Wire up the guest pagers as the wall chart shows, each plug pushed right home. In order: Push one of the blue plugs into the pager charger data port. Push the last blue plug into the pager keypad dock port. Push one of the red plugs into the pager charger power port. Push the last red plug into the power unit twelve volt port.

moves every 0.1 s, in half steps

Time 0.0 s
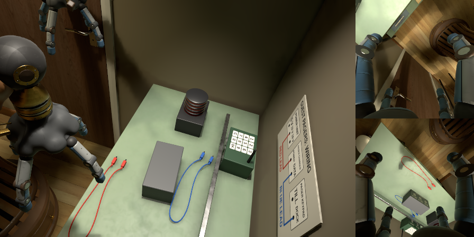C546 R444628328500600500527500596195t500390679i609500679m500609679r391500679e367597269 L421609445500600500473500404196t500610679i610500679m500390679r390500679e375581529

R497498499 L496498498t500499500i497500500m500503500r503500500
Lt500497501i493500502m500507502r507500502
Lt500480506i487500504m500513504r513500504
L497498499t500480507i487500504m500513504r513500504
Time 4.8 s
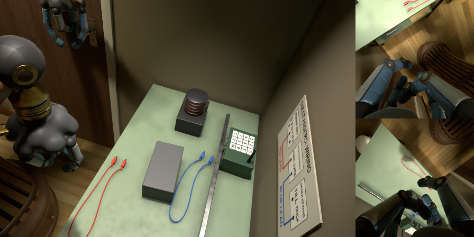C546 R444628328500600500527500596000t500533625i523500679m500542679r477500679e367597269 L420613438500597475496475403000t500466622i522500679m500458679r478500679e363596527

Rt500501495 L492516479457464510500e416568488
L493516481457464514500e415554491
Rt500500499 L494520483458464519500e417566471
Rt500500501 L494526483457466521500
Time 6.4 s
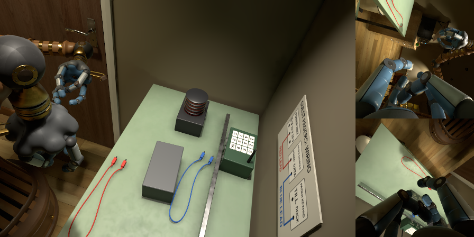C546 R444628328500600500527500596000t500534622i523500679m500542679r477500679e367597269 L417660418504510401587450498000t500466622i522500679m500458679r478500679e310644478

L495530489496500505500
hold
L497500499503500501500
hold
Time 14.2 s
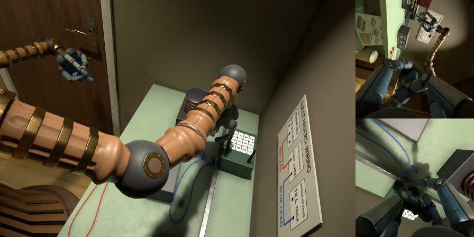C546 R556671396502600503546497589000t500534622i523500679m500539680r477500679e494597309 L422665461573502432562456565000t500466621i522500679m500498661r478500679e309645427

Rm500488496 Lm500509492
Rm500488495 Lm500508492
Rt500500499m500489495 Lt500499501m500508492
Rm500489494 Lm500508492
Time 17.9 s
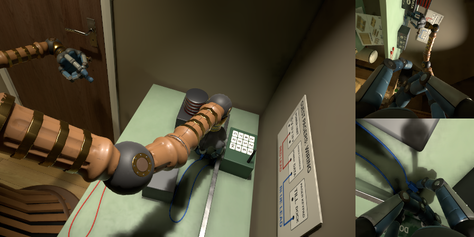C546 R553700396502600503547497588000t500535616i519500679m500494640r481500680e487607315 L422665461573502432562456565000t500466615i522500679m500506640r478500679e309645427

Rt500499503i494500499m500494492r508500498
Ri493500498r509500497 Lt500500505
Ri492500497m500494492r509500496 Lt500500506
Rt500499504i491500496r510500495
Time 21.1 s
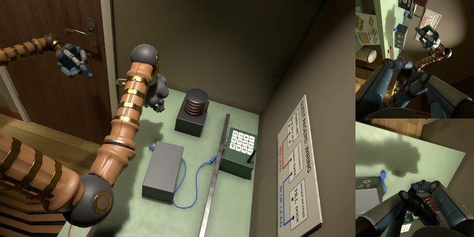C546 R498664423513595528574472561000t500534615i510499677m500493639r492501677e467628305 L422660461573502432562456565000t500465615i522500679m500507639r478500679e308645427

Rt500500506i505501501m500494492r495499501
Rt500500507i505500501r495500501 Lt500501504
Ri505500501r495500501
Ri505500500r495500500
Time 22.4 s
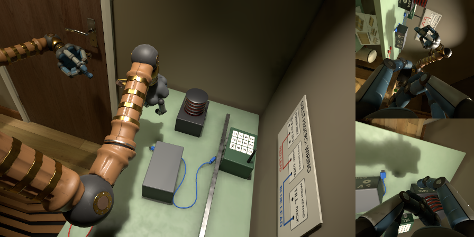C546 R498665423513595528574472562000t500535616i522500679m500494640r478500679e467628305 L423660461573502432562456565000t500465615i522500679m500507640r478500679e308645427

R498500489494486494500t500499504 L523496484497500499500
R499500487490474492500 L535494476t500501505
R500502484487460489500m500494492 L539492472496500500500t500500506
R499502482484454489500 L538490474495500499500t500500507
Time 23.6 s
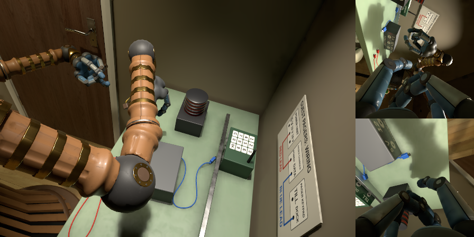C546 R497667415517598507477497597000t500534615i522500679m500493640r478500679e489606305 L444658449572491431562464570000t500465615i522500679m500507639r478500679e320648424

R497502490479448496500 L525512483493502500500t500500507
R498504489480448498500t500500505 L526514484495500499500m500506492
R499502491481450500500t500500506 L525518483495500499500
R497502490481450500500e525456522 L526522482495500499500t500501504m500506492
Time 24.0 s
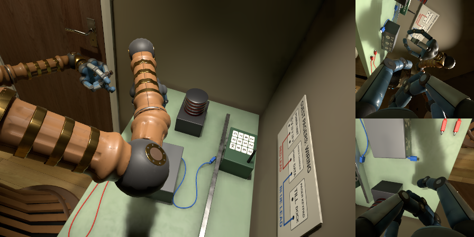C546 R497668413518598499440512579000t500535615i522500679m500493639r478500679e494597309 L450662445571487431562467571000t500465616i522500679m500506640r478500679e326649423

R498502489481450500500t500500506 L528524481495500499500m500506491
R498504489479448501500 L530526480496500500500
R497506488480448503500t500499504 L533528478496500500500
R498506485481452504500m500494491 L536532478496502500500t500501506
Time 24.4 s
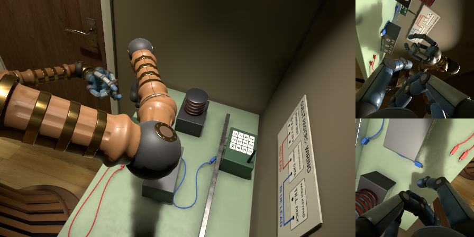C546 R497670410519598491414521547000t500535615i522500679m500494640r478500679e499588314 L458669441571483432562469572000t500465615i522500679m500507639r478500679e334650421

R497506483481456504500 L539534476496502500500
R496506486486466504500 L537530475496500500500t500501507
R498504489490478503500t500499505 L530526480
R498502492494488501500t500500506 L516514488500500500500
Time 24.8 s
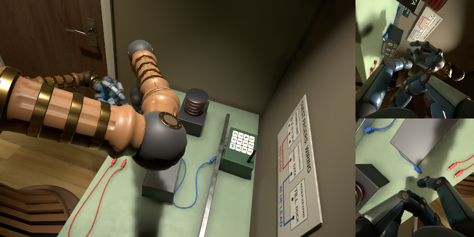C546 R497671407519597486405522524000t500535615i522500679m500493639r478500679e501584316 L465675437571480432562472573000t500465615i522500679m500506640r478500679e345650417

Rt500500507 L503504493t500501504
hold
hold
R500514493t500498504
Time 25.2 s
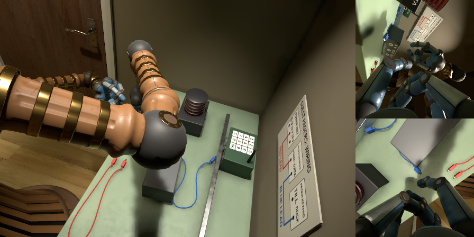C546 R497671407519597486405522523000t500535615i522500679m500494640r478500679e501584316 L465675437571481432562471573000t500465615i522500679m500507639r478500679e346650417

R503534486e498510492 Lt500501505
R507554481e494518490 L499498498t500500506
R509566480503498501500e489526486 Lt500500507
R508570479t500500505
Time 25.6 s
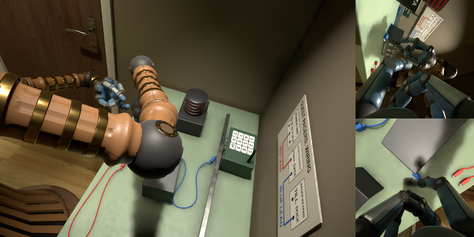C546 R499685403519597486405522522000t500534615i522500679m500493639r478500679e499588314 L466675437571481432562471573000t500465615i522500679m500506639r478500679e346650417

R506568480t500500506
R503558486t500500507 Lt500502504
R502546492
R500532496
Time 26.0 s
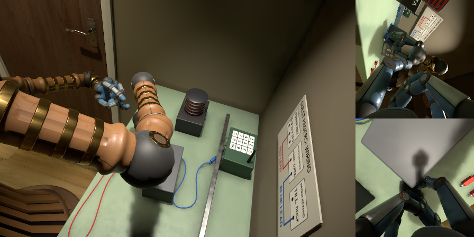C546 R500696401519597486405521522000t500535615i522500679m500494640r478500679e496594312 L466675437571481432562471573000t500465615i522500679m500507639r478500679e346650417

R498522497t500499504 Lt500501505
R500510496
Lt500500506
Lt500500507
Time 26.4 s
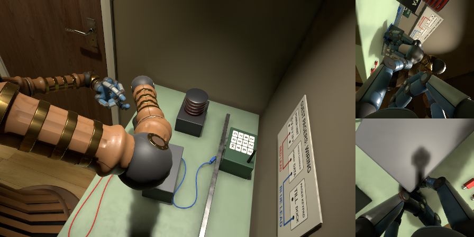C546 R500699400519597487405521522000t500535615i522500679m500493639r478500679e495595312 L466675437571481432562471573000t500465615i522500679m500507639r478500679e346650417

Rt500499505
Rt500499506i495500500r505500500
Rt500499507 Lt500501504
Ri495500500r505500500 Lt500502504
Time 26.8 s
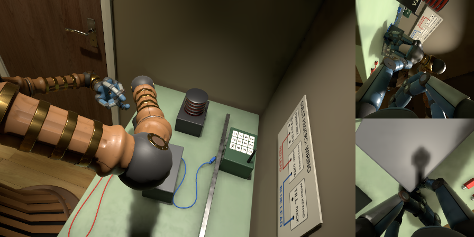C546 R500699400519597487405522522000t500535615i518500679m500493639r482500679e496595312 L466675437571481432562471573000t500465615i522500679m500506640r478500679e346650417

Ri495500500r506500500
Rt500499504i495500499r506500499 Lt500501505
Ri495501500r506500499
Ri494501499r508500497 Lt500500507
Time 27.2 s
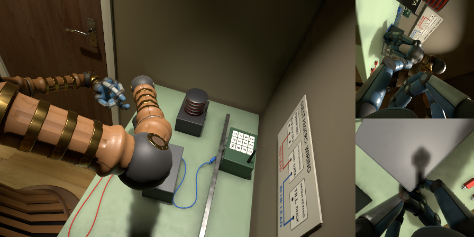C546 R500699400519597487405522522000t500535615i517500681m500493639r485500680e496595312 L466675437571481432562471573000t500465615i522500679m500507639r478500679e346650417

Ri493501498
Rt500499505
Rt500500506i492500496r506500497
Rt500500507 Lt500502504
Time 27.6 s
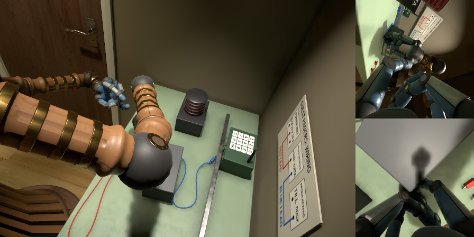C546 R500699400519597487405522522000t500535615i517500681m500493639r485500680e496595312 L466675437571481432562471573000t500465615i522500679m500506640r478500679e346650417

hold
hold
R497486502 L505496492t500501505
R496470505 L512492486
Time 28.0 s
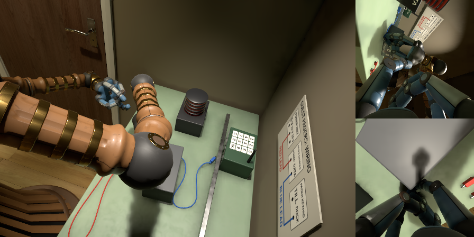C546 R500697401519597487405522522000t500535615i513500679m500494640r488500679e496595312 L467675436571481432562471573000t500466615i522500679m500507639r478500679e346650417

R499452505t500498504 L520488479t500500506
R499440505r505500498e515470505 L524488474t500500507
R499440505500502500500t500499505i496501499r506500497 L522488475
R501444502503506501500t500500506 L520490479
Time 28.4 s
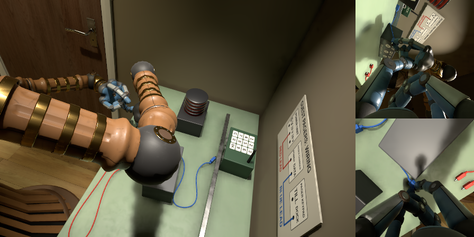C546 R500685402519597487405522524000t500535615i513500680m500493639r488499679e499589312 L472673431571481432563471573000t500465615i522500679m500506640r478500679e346650416

R504444500512516504500t500500507 L518490480t500501504
R508440498519526505500 L518490480t500502504
R510438494521532508500 L515490479
R512436493522532510500 L514490480t500501505
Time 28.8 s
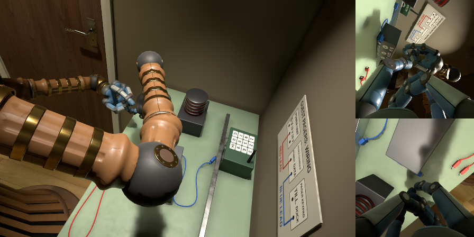C546 R502671402513599498411512545000t500535615i510501679m500494640r492500677e499589302 L476671426571481432563471573000t500466615i522500679m500507639r478500679e347650416

R515436491523534512500t500498503e493506439 L513492483
R497502499499498498500t500498504e501500506 L497498499t500500507
hold
Rt500499505 L494502509
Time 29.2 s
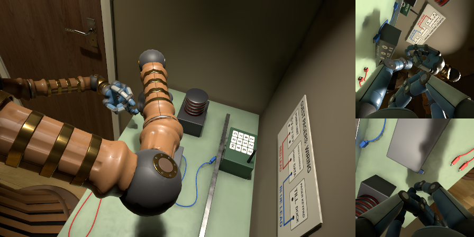C546 R503670402512599500413511547000t500534615i510501679m500493639r492500677e499589298 L477671426571481432562472573000t500465615i522500679m500507639r478500679e347650416

Rt500500506
R496498498500500500500t500500507 Lt500502504
Ri505499501r493500502
Rr495500501
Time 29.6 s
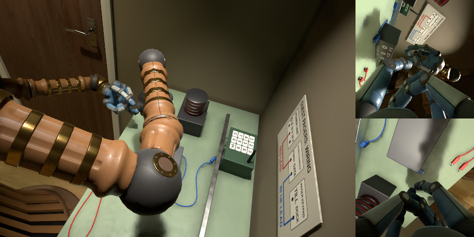C546 R503670402512599500413511547000t500535615i512500679m500494640r489500677e499589298 L477671426571481432562471573000t500466615i522500679m500507639r478500679e347650416

R498500501t500499504i505499501r495500501 Lt500501505
Rt500498504i505500501r495500501
Ri505500500r495500500 Lt500500507
Rt500499505i505500501r495500501 Lm500506491
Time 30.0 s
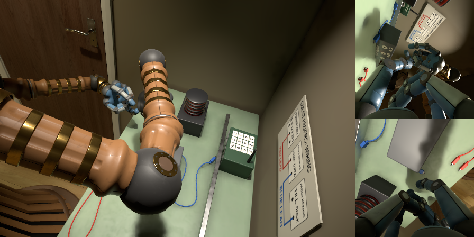C546 R503670402512599500413511547000t500534615i518500680m500493639r484500678e499589298 L477671426571481432562471573000t500465615i522500679m500507639r478500679e347650416

Ri505500500r494500500
Rt500500506i505500500r495500501
Rt500500507 Lt500501504m500506491
Ri501500499
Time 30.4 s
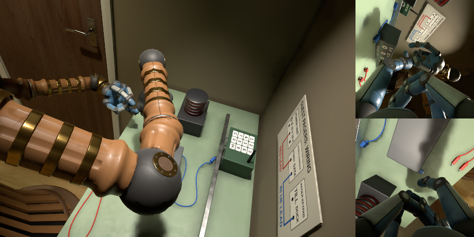C546 R503670402512599500413511547000t500535615i523500680m500493639r479500679e499589298 L477671426571481432562471573000t500465615i522500679m500507640r478500679e347650416

Rt500499507
Rt500498504 Lt500501505
hold
Lt500501506
R495508499499496498500t500499505 Lt500500507
R493522500496490493500
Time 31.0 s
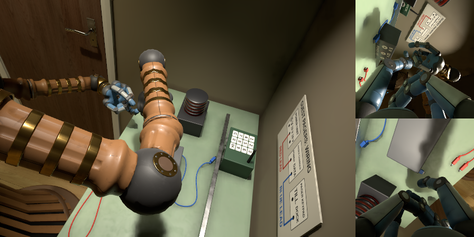C546 R502671402513599500412511546000t500534615i522500679m500493639r478500679e499589299 L477671426571481432562471573000t500465615i522500679m500507639r478500679e347650416

R488534500494482487500t500500506
R486542499490474480500t500500507 Lt500502504
R485552498488472479500
R485562498488472479500
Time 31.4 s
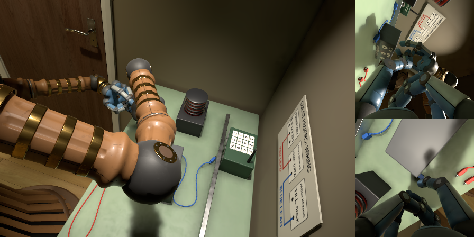C546 R501681401525597496408526529000t500535615i522500679m500494639r478500679e499590304 L477671426571481432562471573000t500465615i522500679m500507639r478500679e347650416

R485566495490476483500t500498504 Lt500501505
R490564492493484488500
R495556491 Lt500500506
R498544492499498498500t500499505 Lt500500507
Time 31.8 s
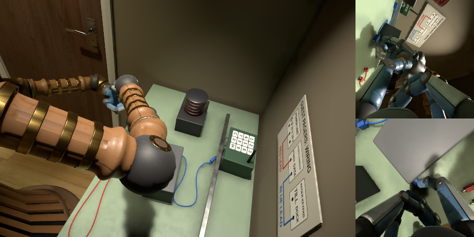C546 R499695400535594494408535515000t500534615i522500679m500493639r478500679e497594309 L477671426571481432562471573000t500465615i522500679m500507639r478500679e347650416

R499530494t500500506
R500520496m500494491
R499510498t500500507 Lt500501504
Lt500502504
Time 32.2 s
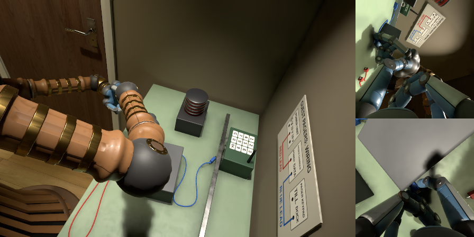C546 R499700399535594494408535515000t500535615i522500679m500493639r479500679e495596309 L477671426571481432562471573000t500465615i522500679m500506640r478500679e347650416

hold
Rt500498504m500494491r499500500 Lt500501505
Ri495500500r504500500
Rr505500500 Lt500500507
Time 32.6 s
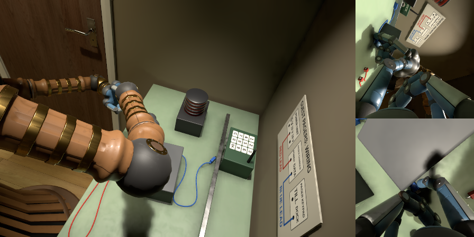C546 R499700399535594494408535515000t500534615i520500679m500493639r480500679e495596309 L477671426571481432562471573000t500465615i522500679m500507639r478500679e347650416

Rt500499505i495500500r505500500
Rt500500506i495500500r505501500
Ri495500499r505501499
Rt500500507i495501499r505501499 Lt500501504
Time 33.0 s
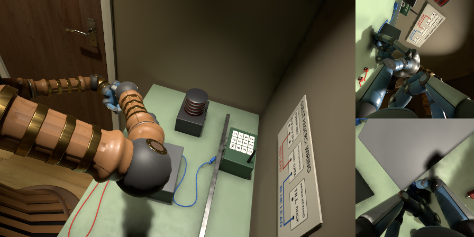C546 R499700399535594494408535515000t500535615i517500680m500493639r483500680e495596309 L477671426571481432562471573000t500465615i522500679m500506640r478500679e347650416

Ri494501499r506501499 Lt500502504
hold
Rt500498504i494501498r506501498 Lt500501505
hold
Ri494501497r506501497 Lt500500507
hold
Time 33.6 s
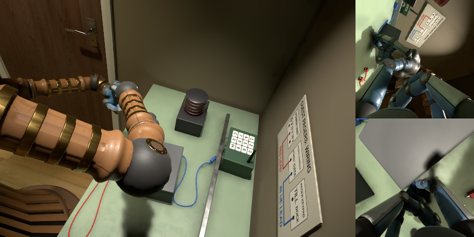C546 R499700399535594494408535515000t500534615i517500681m500493639r484500681e495596309 L477671426571481432562471573000t500465615i522500679m500507639r478500679e347650416

hold
hold
R499500498 Lt500501504
R499498498 Lt500502504
R499496498
